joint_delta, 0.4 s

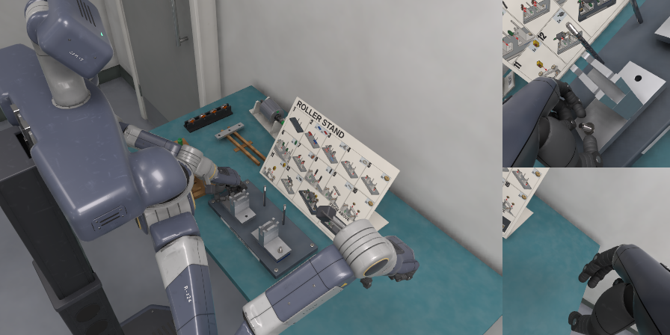R joints 102 75 -57 96 84 -87 -12, 364 -520 366, -1 0 -100, 100 0 -1, 41, tips 15 19 124, 23 74 126, 6 75 125, -10 40 66, -22 39 60. L joints 56 34 -116 100 0 -61 56, 404 52 33, 0 0 -100, -97 26 0, 14, tips 18 -26 106, 18 -67 108, 7 -44 73, -10 -39 63, -22 -40 57. Torso joints 735. Base. Camera -109 -733 1130, 42 56 -71, 79 -61 0

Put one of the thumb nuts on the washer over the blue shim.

R500500500500500500500499t500500501i500500500m500500500l500500500 L493512518533519468490499t500500501i500500500m500500500r500499503l501501503 B500500500
